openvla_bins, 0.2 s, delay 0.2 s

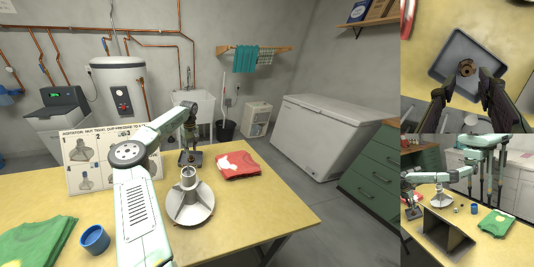R -56 89 771, 0 86 51, -86 26 -44, 38. Base. Camera 1365, 0 -86 -52

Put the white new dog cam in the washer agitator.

124 117 113 128 124 126 81 128 128 128
